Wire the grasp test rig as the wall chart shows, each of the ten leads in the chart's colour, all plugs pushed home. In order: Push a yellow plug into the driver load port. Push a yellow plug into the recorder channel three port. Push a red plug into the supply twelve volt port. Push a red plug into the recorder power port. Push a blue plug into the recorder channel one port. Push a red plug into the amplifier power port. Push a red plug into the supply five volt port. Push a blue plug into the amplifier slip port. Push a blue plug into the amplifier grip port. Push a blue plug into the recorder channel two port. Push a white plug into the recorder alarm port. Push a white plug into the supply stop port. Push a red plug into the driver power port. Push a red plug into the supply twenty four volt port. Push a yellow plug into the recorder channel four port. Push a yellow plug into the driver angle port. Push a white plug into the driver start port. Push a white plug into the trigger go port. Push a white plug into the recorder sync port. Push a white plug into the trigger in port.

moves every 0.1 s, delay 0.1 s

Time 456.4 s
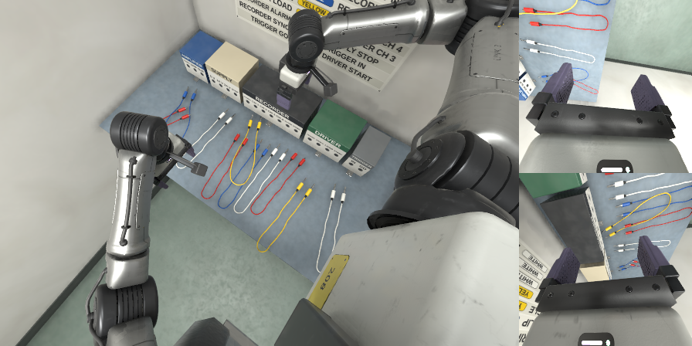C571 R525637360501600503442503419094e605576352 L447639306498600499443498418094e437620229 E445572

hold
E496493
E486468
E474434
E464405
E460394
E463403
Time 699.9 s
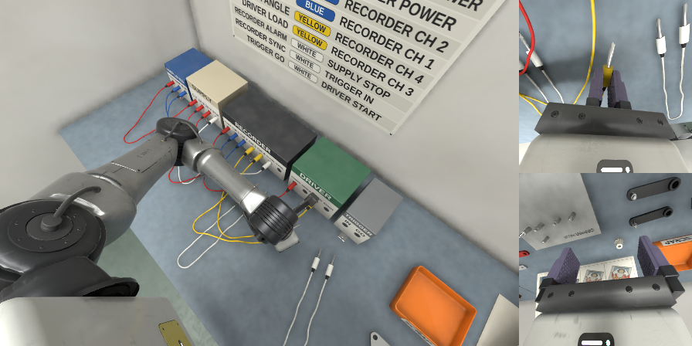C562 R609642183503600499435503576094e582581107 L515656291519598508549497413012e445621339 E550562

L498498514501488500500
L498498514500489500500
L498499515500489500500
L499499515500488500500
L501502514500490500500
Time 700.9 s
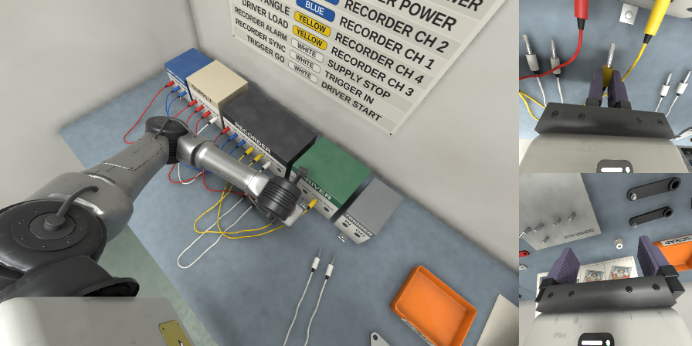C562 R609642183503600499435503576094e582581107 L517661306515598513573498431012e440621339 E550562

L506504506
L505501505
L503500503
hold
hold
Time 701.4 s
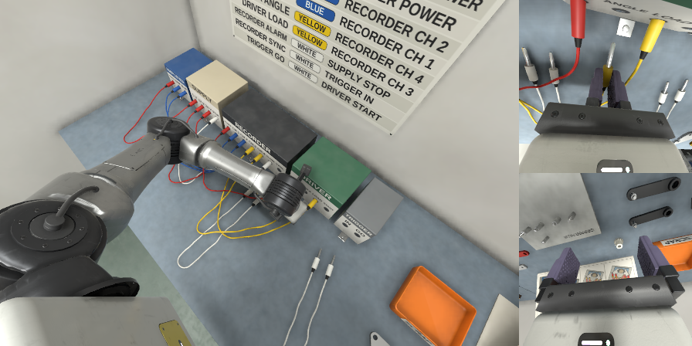C562 R609642183503600499435503576094e582581107 L519662308515598513573498431012e441621339 E550562

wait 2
L502499502
L504499504
L506499505
L506499506
L506500506
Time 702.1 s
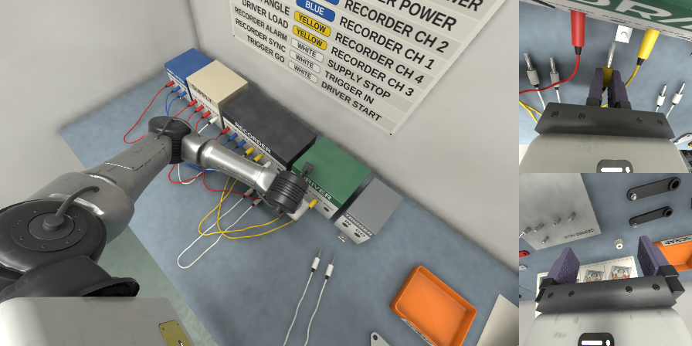C562 R609642183503600499435503576094e582581107 L521662310515598513573498431012e442620339 E550562

L505500506
L504500505
L504500503
L503500502
L503499502
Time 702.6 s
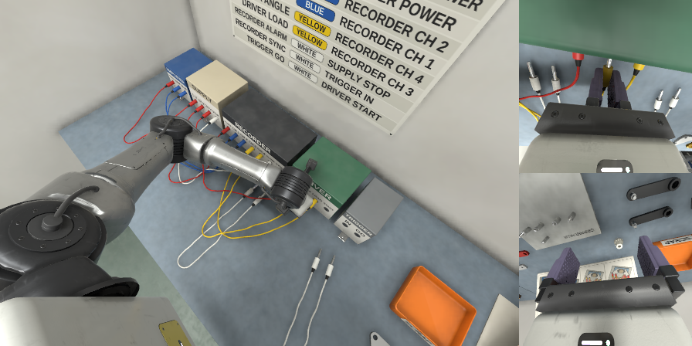C562 R609642183503600499435503576094e582581107 L524662312515598513573498431012e443620339 E550562

L503499503
L502500503
L502500502
L502500502
hold
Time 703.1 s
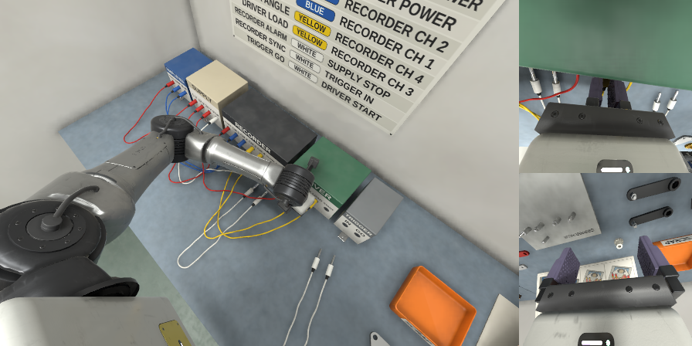C562 R609642183503600499435503576094e582581107 L525662314515598513573498431012e444619340 E550562

hold
hold
L501500502
L502500504
L503500504
L503500504e503496502
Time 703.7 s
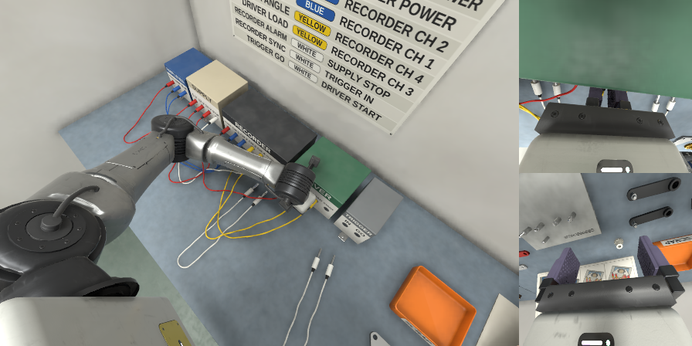C562 R609642183503600499435503576094e582581107 L526662315516598513572498431012e444619340 E550562

L503500505
L504499506
L505500506
L505500506
L505500506500500500500
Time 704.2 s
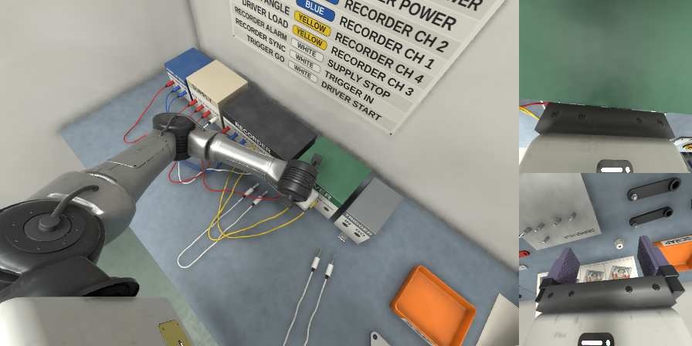C562 R609643183503600499435503576094e582581107 L527662316515598513572498431012e446618340 E550562

L506499506
L507499507
L508499508
L508499508
L507499507
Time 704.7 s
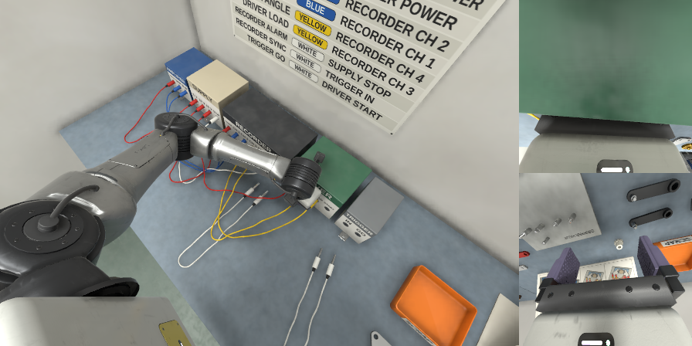C562 R611639178503600498435503576094e584578102 L530659313514598512572498431012e449614335 E550562

L506499506
hold
hold
L503499503
L501499501
L500499500
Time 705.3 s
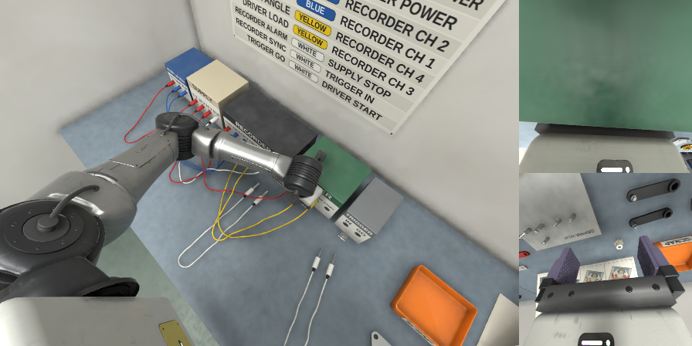C562 R611639178503600499435503576094e584578102 L531659313514598512572498431012e449615335 E550562

L498499499
hold
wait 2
L498500499500500500514
L498500499500500500510
hold
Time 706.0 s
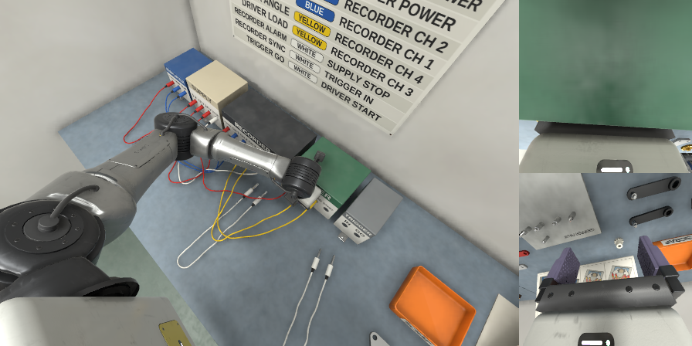C562 R610642183503600499435503576094e582581107 L529662318516598513572498431012e447618340 E550562

hold
hold
hold
L499498499
L498494497
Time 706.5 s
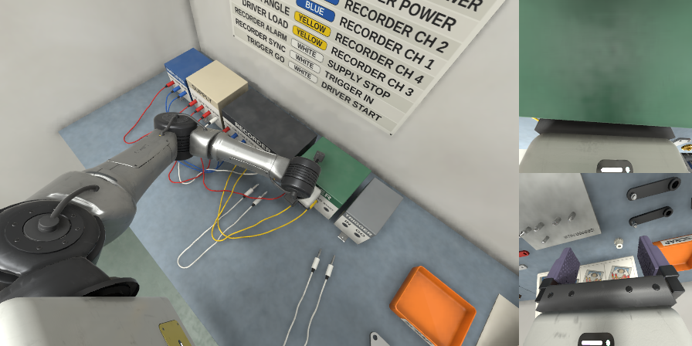C562 R609643183503600499435503576094e582581107 L529662318515598513572498431022e446618340 E550562

L497491497
L496489496
L495488495
L495489494
L493490491500500500504
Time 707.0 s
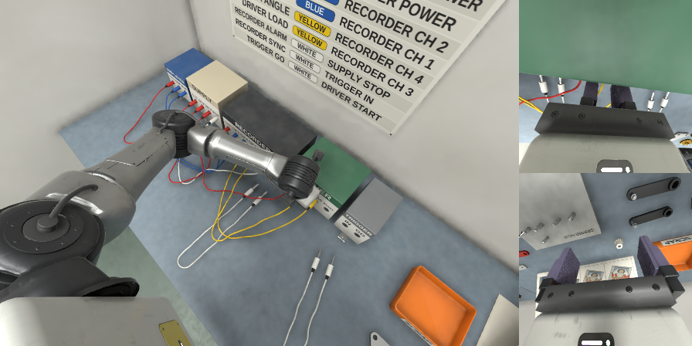C562 R609643183503600499435503576094e582581107 L526656315515598513572498431022e446616341 E550562

L489492488
L485493484
L482495481
L486497478500499501500
L494499476500497501500
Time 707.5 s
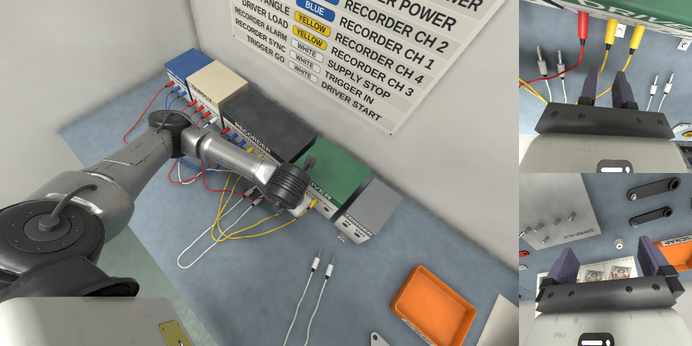C562 R609643183503600499435503576094e582581107 L519653306515598513573498432026e444618341 E550562

L505503472500495500500
L515507469500493500500e533509490
L521509466500492500503e541501492
L522508466500492500500e544497491
L520509466499493500500e543495490
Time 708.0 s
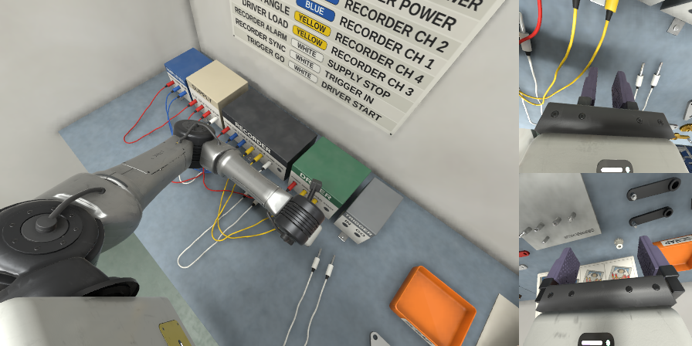C562 R610642183503600499435503576094e582581107 L526656289513598515581498442026e462621336 E550562

L519509467499493500500e542493489
L518507470500493500503e539492488
L516506475500494500496e533493488
L512506480500495500500e524496489
L508506486500496500500
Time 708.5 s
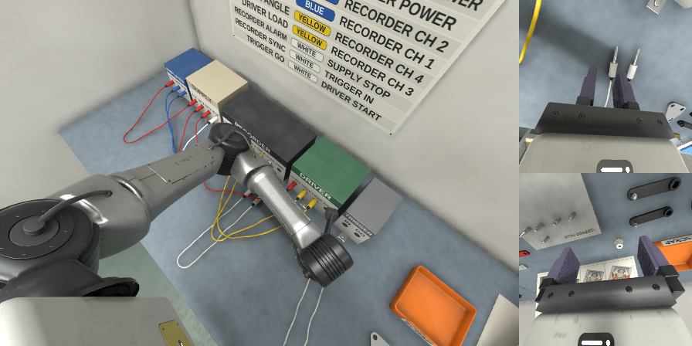C562 R609642183503600498435503576094e582581107 L536660274511598517588498452025e481617329 E550562

L505506491
L502508495
L501508498
L501508500
L500506501
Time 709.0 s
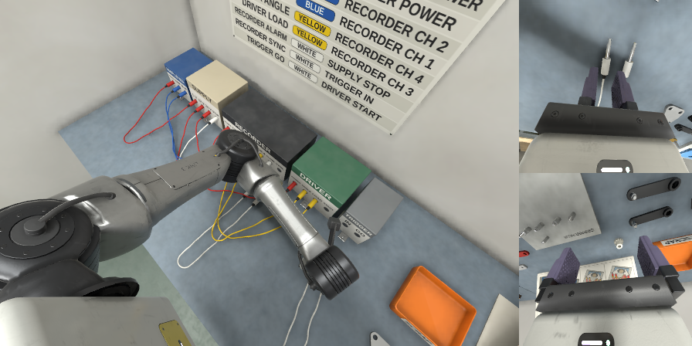C562 R609642183503600499435503576094e582581107 L537664271511598517588498453025e483620326 E550562

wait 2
L500500500
hold
L500502500
L500505500
L500507499
